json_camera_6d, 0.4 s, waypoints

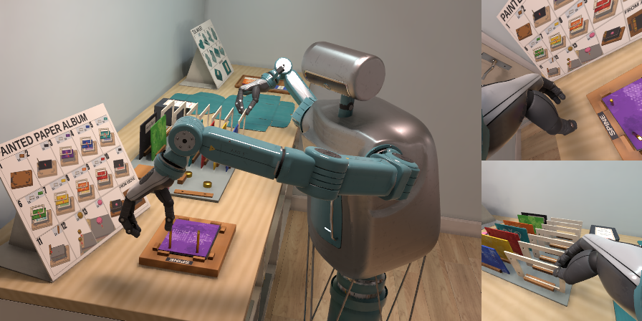R 16 -175 2166, -17 93 -32, -98 -14 13, 0, tips 15 41 123, 21 52 125, 5 53 125. L -185 139 1271, 12 93 36, 99 -12 -3, 50, tips 15 -14 124, 21 -79 125, 4 -79 125. Base. Camera 717, 9 -93 -35
{"right": {"position": [0.016, -0.175, 2.166], "rotation": [-0.072, -0.339, -0.938, -0.982, -0.139, 0.126], "gripper": 0.000, "thumb": [0.015, 0.041, 0.123], "index": [0.021, 0.052, 0.125], "middle": [0.005, 0.053, 0.125]}, "left": {"position": [-0.185, 0.139, 1.271], "rotation": [-0.011, -0.357, 0.934, 0.993, -0.115, -0.032], "gripper": 0.050, "thumb": [0.015, -0.014, 0.124], "index": [0.021, -0.079, 0.125], "middle": [0.004, -0.079, 0.125]}, "base": [0.000, 0.000, 0.000]}

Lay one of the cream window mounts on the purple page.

{"right": {"position": [0.023, -0.277, 2.113], "rotation": [-0.081, -0.339, -0.937, -0.983, -0.126, 0.130], "gripper": 0.000, "thumb": [0.020, 0.076, 0.103], "index": [0.019, 0.029, 0.112], "middle": [0.005, 0.040, 0.118]}, "left": {"position": [-0.185, 0.140, 1.271], "rotation": [-0.011, -0.356, 0.934, 0.993, -0.115, -0.032], "gripper": 0.050, "thumb": [0.015, -0.014, 0.124], "index": [0.021, -0.079, 0.125], "middle": [0.004, -0.079, 0.125]}, "base": [0.000, 0.000, 0.000]}
